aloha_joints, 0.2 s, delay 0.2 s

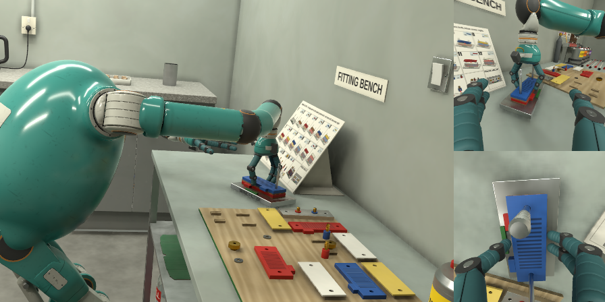R joints 106 42 -66 64 83 -93 40, 636 -129 55, 0 -2 -100, 100 8 0, 58, tips 0 -38 146, 12 37 147, -12 37 147. L joints 72 66 -59 110 14 6 145, 559 19 129, 42 -90 -8, -91 -42 0, 126, tips 0 75 145, 12 -74 147, -12 -74 147. Torso joints 369. Base. Camera -479 -1547 583, 54 80 -24, 84 -53 11
[1.261, 1.150, -1.026, 1.920, 0.249, 0.113, 2.530, 1.00, 0.000, 0.075, 0.145, 0.012, -0.074, 0.147, -0.012, -0.074, 0.147, 1.855, 0.731, -1.159, 1.116, 1.447, -1.623, 0.702, 0.46, 0.000, -0.038, 0.146, 0.012, 0.037, 0.147, -0.012, 0.037, 0.147, 0.369, 0.000, 0.000, 0.000]

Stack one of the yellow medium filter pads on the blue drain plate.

[1.261, 1.150, -1.026, 1.921, 0.249, 0.112, 2.530, 1.00, 0.000, 0.075, 0.145, 0.012, -0.074, 0.147, -0.012, -0.074, 0.147, 1.866, 0.734, -1.153, 1.118, 1.452, -1.637, 0.703, 0.50, 0.000, -0.041, 0.146, 0.012, 0.040, 0.147, -0.012, 0.039, 0.147, 0.369, 0.000, 0.000, 0.000]
